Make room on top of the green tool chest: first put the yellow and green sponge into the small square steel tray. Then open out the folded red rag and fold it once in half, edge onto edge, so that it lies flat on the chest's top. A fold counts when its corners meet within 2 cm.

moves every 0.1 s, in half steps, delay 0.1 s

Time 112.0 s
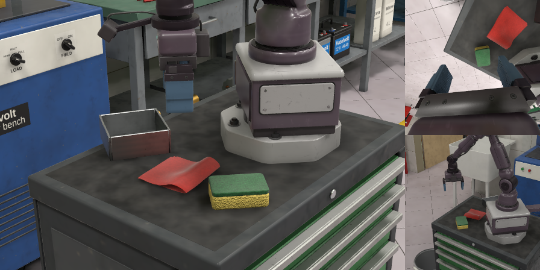C524 R492592489500600500491500600094e523494537

hold
R508510503
R521526509
R536546516500498500500
R549562518
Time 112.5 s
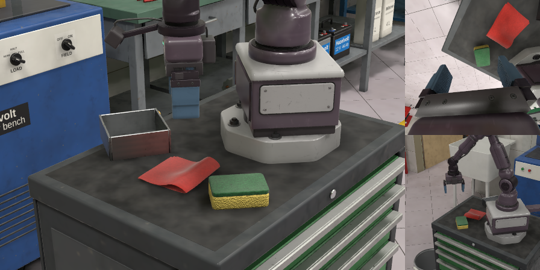C524 R496596490500600500491500600094e523494536

R555568521
R557570523500498500500e492516469
R557570523e487522463
R555568523e486526457
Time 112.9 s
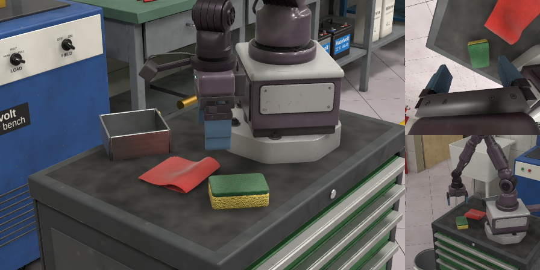C524 R508611495500600500489500599094e522497531

R549558518500498500500e493526459
R536544514e498522466
R521526509
hold
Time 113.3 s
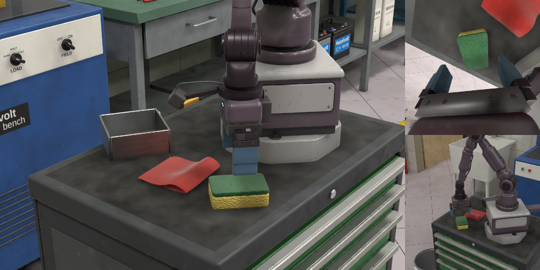C524 R517623498500600500488500599094e520502522

R502500500
hold
hold
R496516502
R493538505500502500500
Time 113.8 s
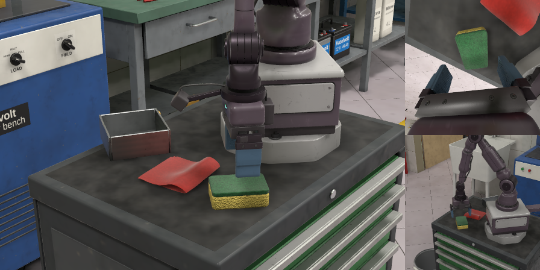C524 R518623499500600500488500599094e521503521

R493552507
R495556505
R496554502
R500548500
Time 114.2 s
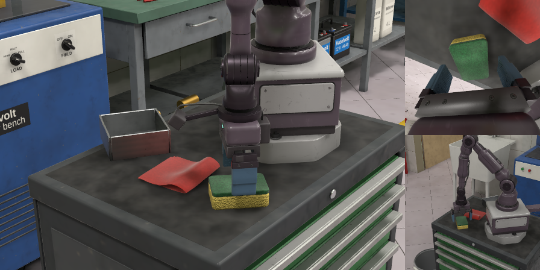C524 R516634500500600500489500599094e519511512

R500532500
R500514500
hold
R500500500500500500460
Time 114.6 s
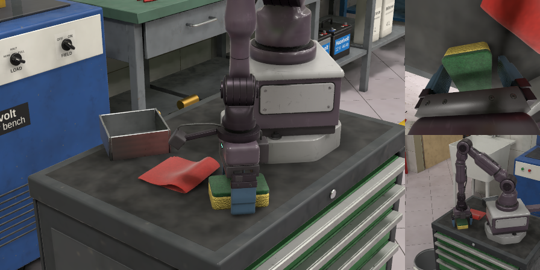C524 R516641500500600500489500599094e519517506

R500500502500500500460
R500500502500500500466
R500500500
hold
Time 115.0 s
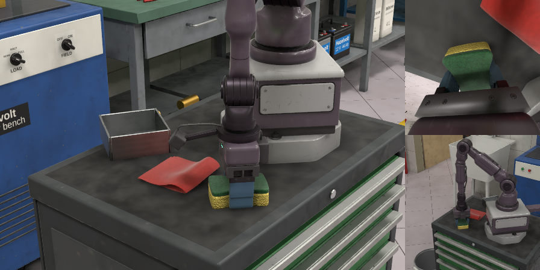C524 R516641500500600500489500599053e519517506

R500486500
R500464500500500500496
R500438500
R500420500e492434576
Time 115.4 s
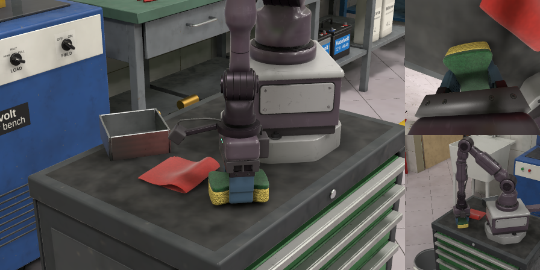C524 R516637500500600500489500599051e519514509

R500424500e492442576
R498440500
R500464500
hold
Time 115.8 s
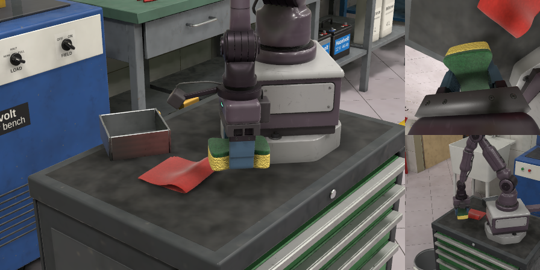C524 R516622500499600500489500599051e519502524

hold
R496500502
R480498517
R462500535500496500500
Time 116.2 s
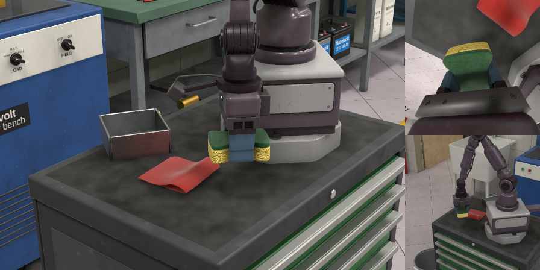C524 R516620500500600500489500599051e519501525

R442500554500494500500
R428500568500494500500
R423500572500494500500
R423500574500492500500
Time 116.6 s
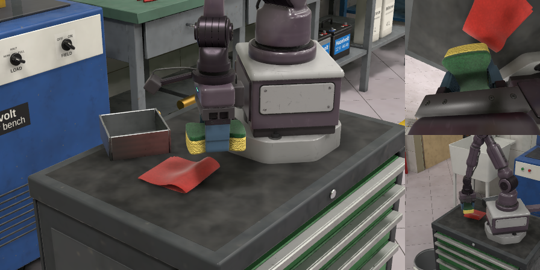C524 R504620511500600500486500599051e511500533

R425498576502492502500
R428498580502492502500
R430500582500492500500
R430500584500492500500
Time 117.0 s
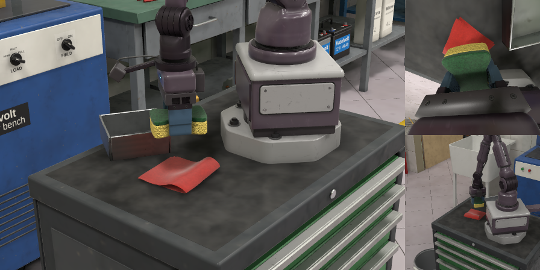C524 R488620528500600500480500598051e502500547

R432500585502492502500
R436500583502492502500
R443506576500494500500
R452514565500494500500
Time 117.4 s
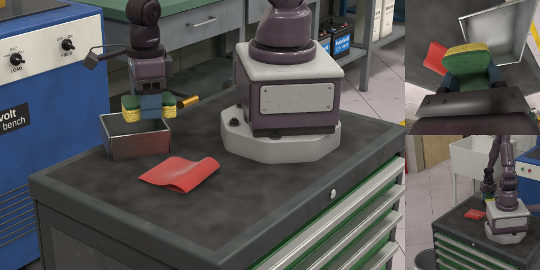C524 R474620547500600500474500597051e496501563

R471534538
R490552513
R498558502
R500558500
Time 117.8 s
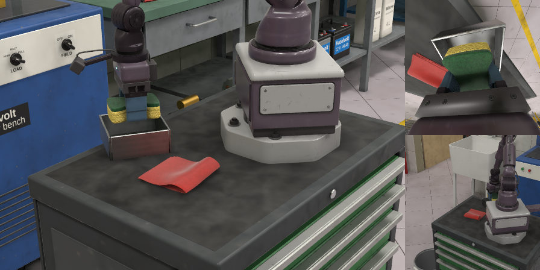C524 R468627556500600500472500596051e489508569

R500554498
R502546498500500500521
R500526500
hold
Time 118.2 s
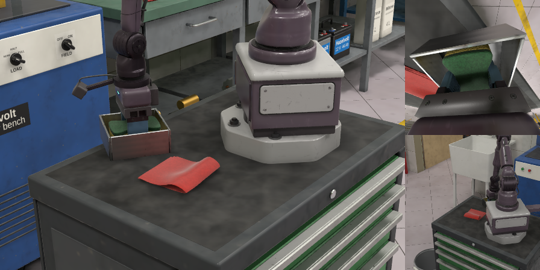C524 R468639556500600500471500596051e481516562

hold
hold
hold
R500472500
R500440500
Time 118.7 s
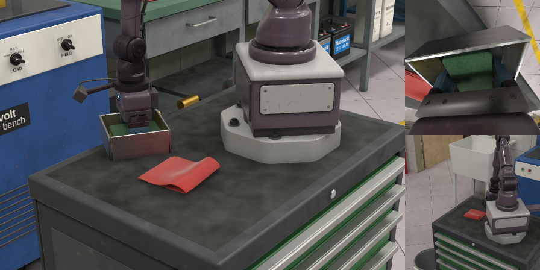C524 R467640556500600500471500596072e480517562

R500414500
R505404493500498500500
R522426469500482500500e563450516
R541460444500464500500e539470487
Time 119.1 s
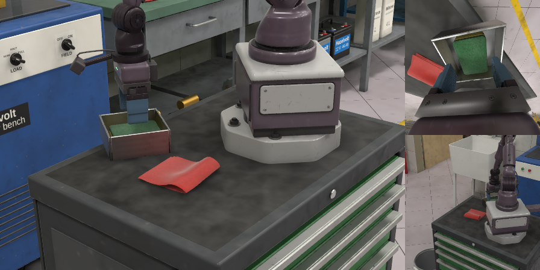C524 R468623555500600500471500596072e493505569

R555492426500454500500
R560516418500448500492
R558536420500446498500
R555550426500448498496
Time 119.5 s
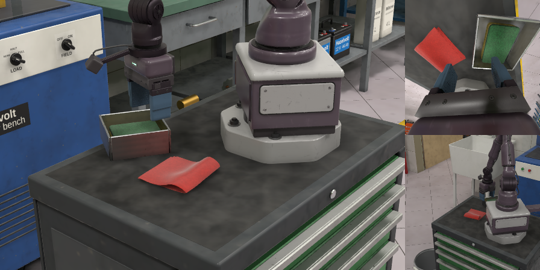C524 R478619540499600500442499581064e497501561

R545548442500458500500
R531536460500470500500
R515518478500484500500
hold
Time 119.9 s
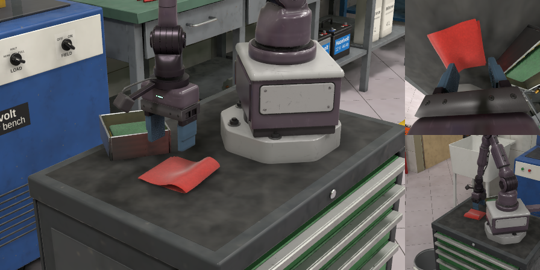C524 R488629528500600500419500559060e494507541

hold
R500500500
R500502498500500500496
R492504485500502500500
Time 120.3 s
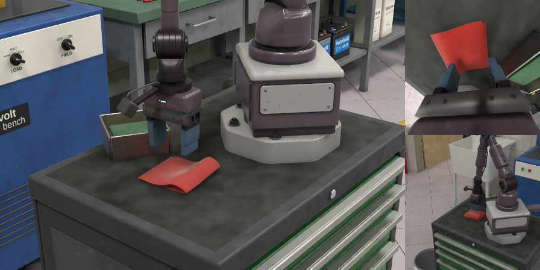C524 R488630527500600500418500557059e494507539

R482508470
R472516457
R468522452
R475526461
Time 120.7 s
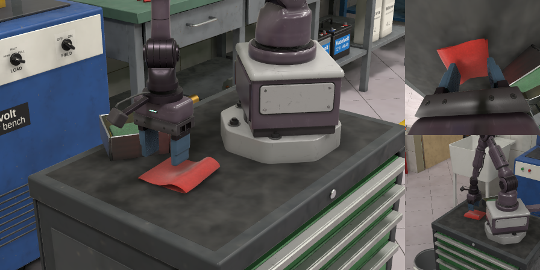C524 R484632519500600501418500558056e491510539

R485528478
R495526491
R498522496
R500516500
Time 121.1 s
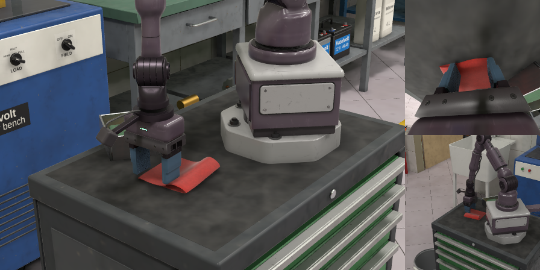C524 R481638515500600501418500558056e487517534

R500512500
R500508500
hold
hold
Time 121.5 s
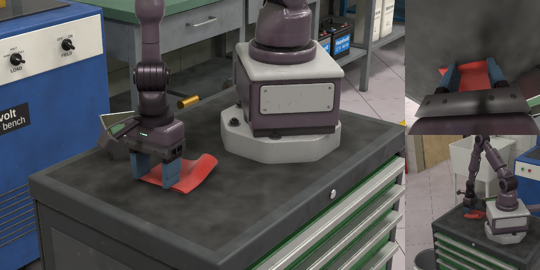C524 R481640515500600500418500558056e487519532

hold
hold
R502506498498502498490
R505506495498502498490
R507504495498500500490
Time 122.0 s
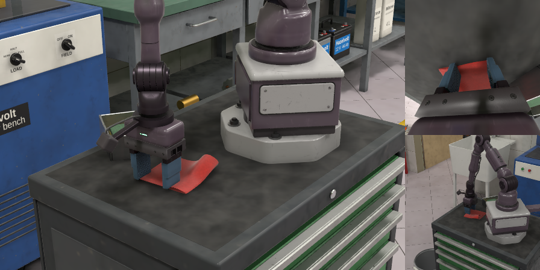C524 R481640515501600499419501558047e486519534

R507504495500500500490
R509504495500500500492
R509504493500500500490
R509502493500500500490
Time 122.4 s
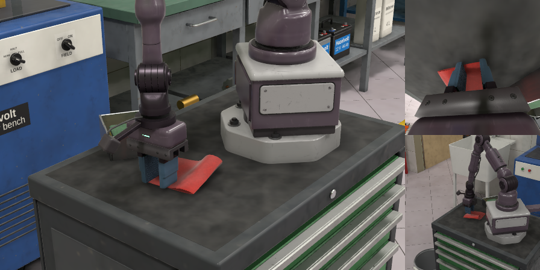C524 R483640514502600499419502558030e486519532

R509502495500500500490
R509502495500500500491
R509502495498500500491
R506500497498500500494
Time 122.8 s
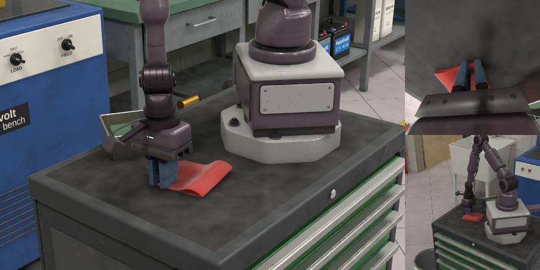C524 R484640512502600499419502558012e488519530

hold
R502500500500500500495
R500498500
R500496500
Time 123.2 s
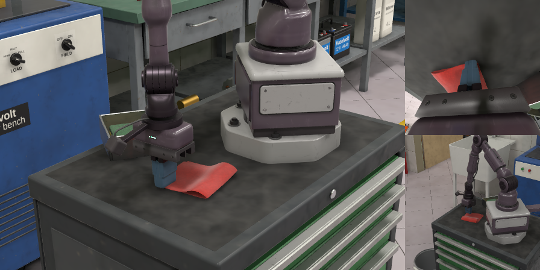C524 R485640512502600499419502558000e488519529

R500496500
R504490498502500502500
R509478493502500504500
R515464490
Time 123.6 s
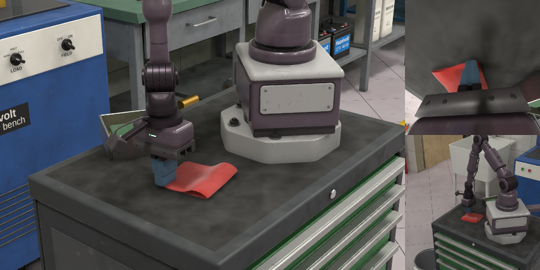C524 R485639512501600499419501558000e489517530

R519452488e514466532
R520452485e514468532
R518460486
R513478492
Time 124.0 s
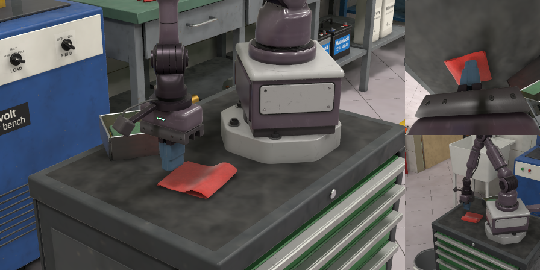C524 R489630509500600500419500558000e494510534

hold
R500500500
R500500500
R500502500500498500540
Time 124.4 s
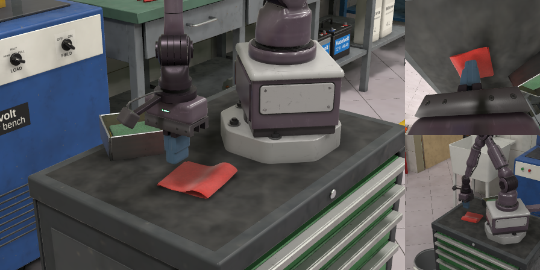C524 R491627508500600500419500558000e495508536

R500510502500488500540
R499520504500480500540
R499530504500486500523
R498536502500494500500
